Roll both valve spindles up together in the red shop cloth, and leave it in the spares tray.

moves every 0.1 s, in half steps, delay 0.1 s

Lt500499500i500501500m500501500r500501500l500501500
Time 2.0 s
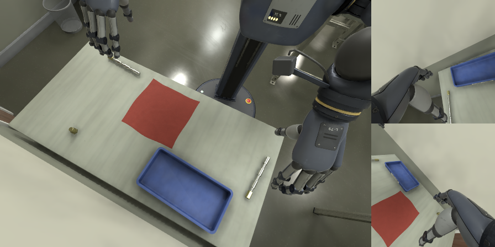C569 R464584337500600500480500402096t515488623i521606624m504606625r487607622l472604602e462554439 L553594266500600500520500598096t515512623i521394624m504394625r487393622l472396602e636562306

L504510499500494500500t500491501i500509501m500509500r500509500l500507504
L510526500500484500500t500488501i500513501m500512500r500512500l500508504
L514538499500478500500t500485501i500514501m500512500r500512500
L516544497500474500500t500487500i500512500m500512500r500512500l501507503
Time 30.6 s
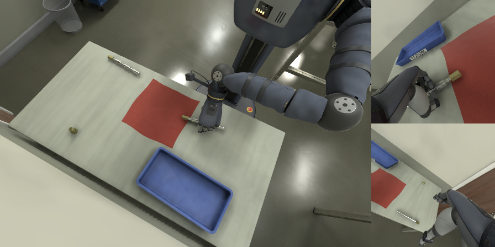C569 R445584389500600500446500416096t515488623i521606624m504606625r487607622l472604602e480554484 L523667311500600500526500597000t518466606i519446607m507457571r491460562l479461556e596596294

Lm500500497l500500498
L500498498i500510494m500500497r500500497l500500498
L500496500
Lm500500497r499499497l500499498
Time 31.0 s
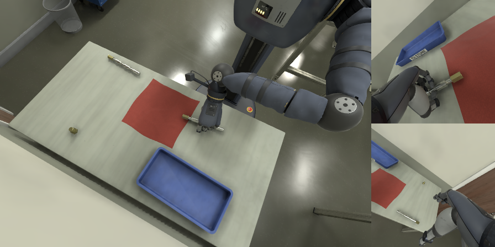C569 R445584389500600500446500416096t515488623i521606624m504606625r487607622l472604602e480554484 L523666311500600500526500597000t518466607i519447608m507457567r491460559l479460554e596596294

L500492500i502509495m500500497l500499498
L502490500
L502488502t501492495m500499498r500499499l500499499
L500490502
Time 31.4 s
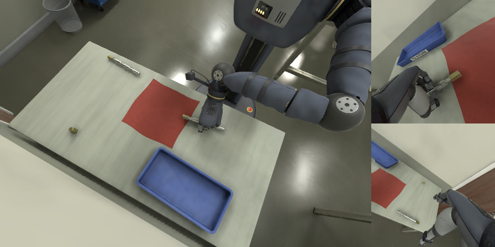C569 R445584388500600500446500416096t515488623i521606624m504606625r487607622l472604602e480554484 L523665311500600500526500597000t518466607i519447608m507456564r490459557l478459552e596595294

L500492500
L500494500m500499499r500498499
hold
hold
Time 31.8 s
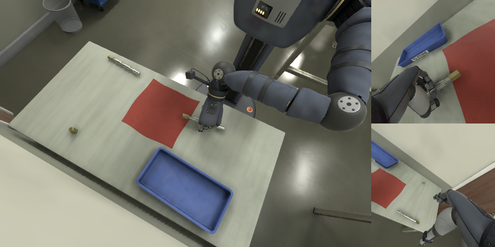C569 R445584388500600500446500416096t515488623i521606624m504606625r487607622l472604602e480554484 L523664311500600500526500597000t518466607i519447608m507455562r490457556l478459551e596594294

hold
L486496509500502500500
L469496519500506500500
L461496527500508500500
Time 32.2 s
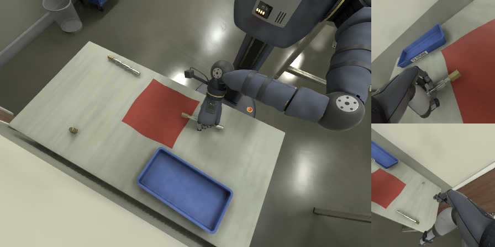C569 R445583388500600500446500416096t515488623i521606624m504606625r487607622l472604602e480554484 L520663313500600500528500596000t518466607i519447608m507455562r490457556l478459551e593594295

L457494530500510500500
L452496531500510500500
L448498532500510500500
L446498533500508500500
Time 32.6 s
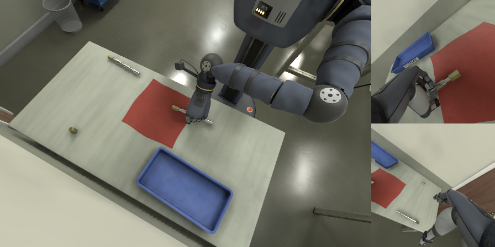C569 R445584388500600500446500416096t515488623i521606624m504606625r487607622l472604602e480554484 L510663320501600500535499594000t518466607i519447608m507455562r490457556l478459551e584595300

L446498533500508502500e464524531
L446498534500508502500e469544534
L448498532500508500500e469548538
L452498531500506500500e470542539
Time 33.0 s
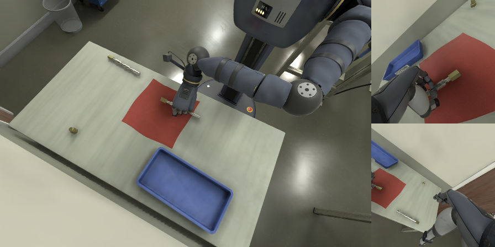C569 R445584388500600500446500416096t515488623i521606624m504606625r487607622l472604602e480554484 L498663327501600501540499592000t518466607i519447608m507455562r490457556l478459551e576602308

L454502531498506502500e472534539
L459504528498504502500e475520534
L466502522500504500500
L480500513
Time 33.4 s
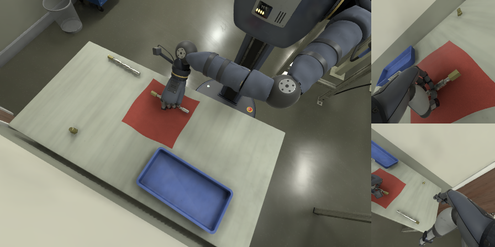C569 R445584389500600500446500416096t515488623i521606624m504606625r487607622l472604602e480554484 L488664333501600500543499590000t518466607i519447608m507455562r490457556l478459551e570607316

hold
Lt500493495i502510494
hold
hold
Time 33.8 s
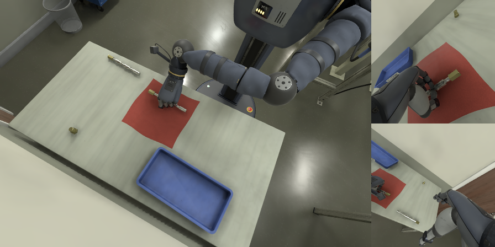C569 R445584388500600500446500416096t515488623i521606624m504606625r487607622l472604602e480554484 L488664333501600500544499590000t518466607i519447608m507455562r490457556l478459551e569607317

L500502502
L500506502500502502500
L500508502
L500506500500502500500
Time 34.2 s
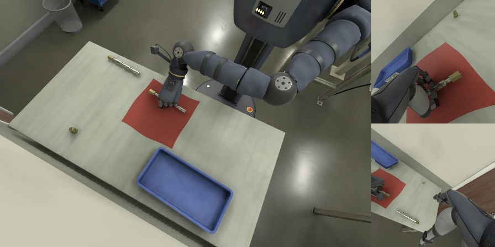C569 R445584389500600500446500416096t515488623i521606624m504606625r487607622l472604602e480554484 L487665334500600501544499590000t518466607i519447608m507455562r490457556l478459551e570607316

hold
L500500502
hold
hold
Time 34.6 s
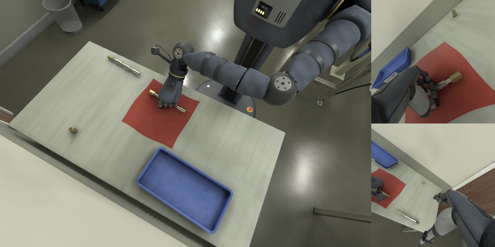C569 R445584389500600500446500416096t515488623i521606624m504606625r487607622l472604602e480554484 L487666334500600501545499589000t518466607i519447608m507455562r490457556l478459551e570607317

L502500500t500495498i501507496
Lt500498499i500503499
Lt500501500i500499500
L500498500t500502500i500498500
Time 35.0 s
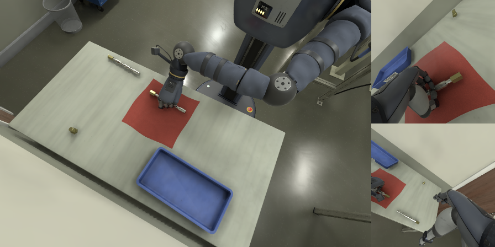C569 R445584388500600500446500416096t515488623i521606624m504606625r487607622l472604602e480554484 L488666334500600501545499589002t517467607i519445609m507455562r490457556l478459551e570607317

Lt500504500i500497499
Lt500504500i500497499
Lt500507499i499490499m500501505r500502504l500501502
Lt500503499m500502507r500501504l500502505
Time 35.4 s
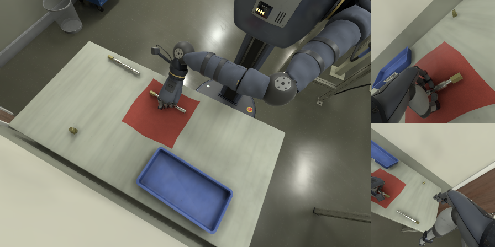C569 R445584389500600500446500416096t515488623i521606624m504606625r487607622l472604602e480554484 L487665334500600501545499589010t517472607i519440608m507455563r490458557l478459552e570607317

Lt500500499i499494500m500501508r500502507l500501504
Lt500498500m500500506
Lm500500505r500501505l501500502
Lr500500502
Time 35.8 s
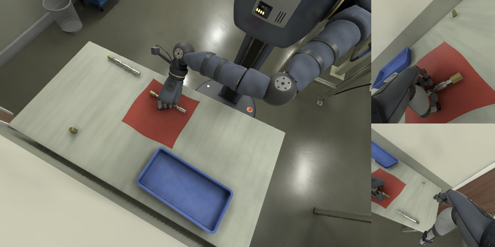C569 R445584389500600500446500416096t515488623i521606624m504606625r487607622l472604602e480554484 L487666334500600501545499589012t517472606i518434608m507456573r490460564l478460556e570607317

Lr500500502l500500502
Ll500500502
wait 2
Ri499500500m500493500r500499500 Ll500501501
Ri497500500m500467494r500480501l501492504
Ri495500500m501445473r501448487l503463506
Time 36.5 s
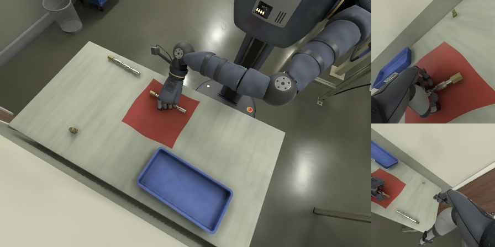C569 R445584389500600500446500416096t515488623i520606624m504601625r487605622l472604602e480554484 L487666334500600501545499589012t517472606i518434608m507457574r490460566l478461559e570607317

Rm502451457r502438457l507439486
Ri497500500m502474462r502460448l506448460
Rr502488462l504475456
Rm500497492r501499488l500497472
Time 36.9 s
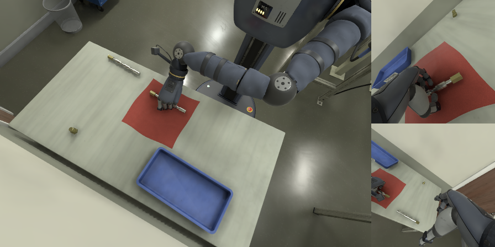C569 R445584389500600500446500416072t515488623i516605624m506544581r490540575l479539578e480554484 L487666334500600501545499589012t517472606i518434608m507457574r490460566l478461560e570607317

Rm500500494r500500498l500500492
R500504500t500504501i500492501m500500496r500500497l500501496 L500498500
R497526497t500512501i500484500 L500492500
R496548493t500513501i500485497 L500484500
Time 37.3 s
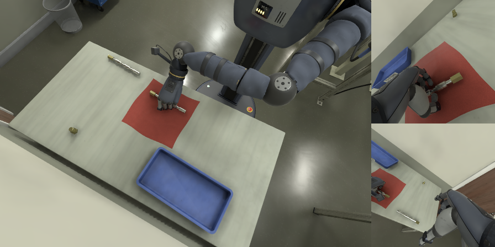C569 R445585388500600500446500416066t515490624i515599625m506544575r490540567l478539561e480554484 L487665334500600501545499589012t517472606i518434608m507457574r490460566l478461560e570607316

R494564491t500512498i500486488 L500480500
R494572491t500510493i501488484 L500478500
R492576490t500512485i501490487 L502474500
R491578488t500510485i501490494 L504472499
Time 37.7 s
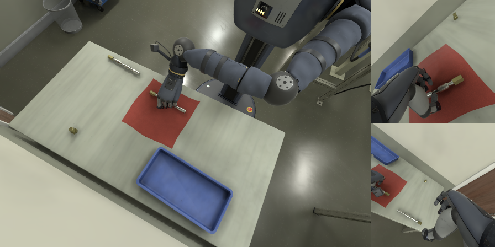C569 R444599386500600500446500416038t516508620i516578611m506543574r490540566l478539560e478557484 L487661334500600501545499589012t517472606i518434608m507457574r490460566l478461560e569604316

R492582490t501511489i501490499 L514470497500502500500
R492584490t501511495i500495500 L529468494500506500500
R492586490t501510498i500496500 L558464485500510500500e546488451
R492588490t500502500i500498500 L585464477500514500500e570490435
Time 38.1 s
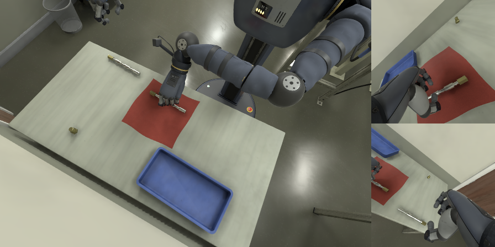C569 R441617384500600500446500416019t517522606i517569608m506543574r490540566l478539560e474561481 L492654333500600500548500588012t517472606i518434608m507457574r490460566l478461560e575601309

R491586488t500499500 L597472474500516498500e580490435
R491584488500498502500t500501500 L595482475500514498500e582492443
R492584490t501503500 L587488477502510498500
R492580490t500501500i500498500 L579494478502508498500
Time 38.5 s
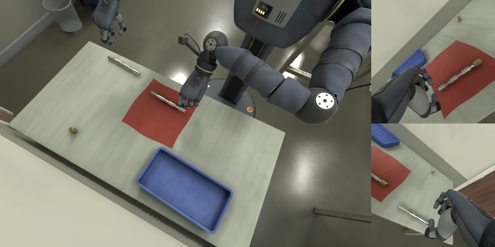C569 R439637381500600500447500415016t517525606i517567608m506543574r490540566l478539560e469568477 L512648327500600500557500582012t517472606i518434608m507457574r490460566l478461560e592599296

R492574492t500504499i501494498m500500498r500501498l501500498 L575496479500508500500
R492570492t500502499i500498499m500501500r500501500l501500500 L571498480500508500500
R494564493t501501500i500502500m500500501r500500501 L566498483502506498500
R495556495500500500500t500500501m500500501l500500501 L557500487502504498500
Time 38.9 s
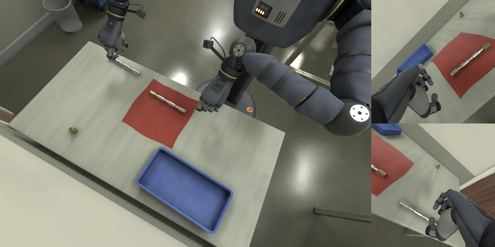C569 R438653379500600500447500415011t517528606i518564607m506544573r490541565l479539559e465577473 L528647323500600500561500579012t517472606i518434608m507457574r490460566l478461560e608598290

R498534498 L533500493
R500510500
hold
hold
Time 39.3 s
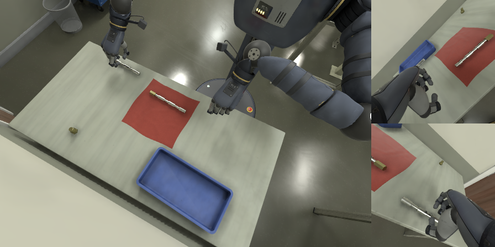C569 R437659379500600500447500415012t517528607i518567607m506543574r490540566l479539560e464580472 L534647322500600501562499578012t517472606i518434608m507457574r490460566l478461560e612598289

hold
hold
R500508500
R500518500
R500524500
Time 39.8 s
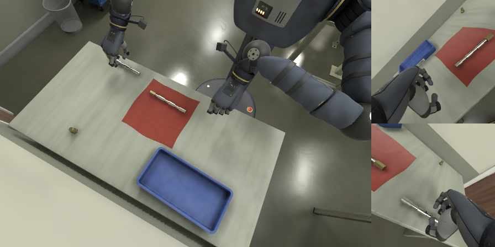C569 R437660379500600500447500415012t517528607i518567607m506543574r490540566l479539560e464581472 L534647322500600501562499578012t517472606i518434608m507457574r490460566l478461560e612597289

R500524498
R502522500
R502518500
R502512500
